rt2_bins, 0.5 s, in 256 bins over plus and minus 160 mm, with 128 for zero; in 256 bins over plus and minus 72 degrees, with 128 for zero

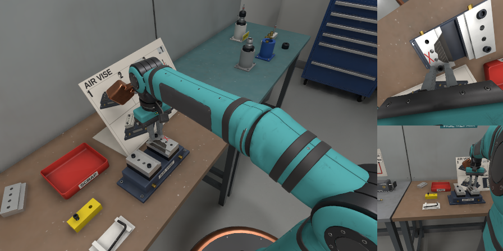R 457 -229 967, -1 0 -100, 45 89 0, 21. Camera 165 256 1525, 25 -69 -68, -94 -34 0

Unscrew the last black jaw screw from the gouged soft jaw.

0 128 128 128 129 128 24 205
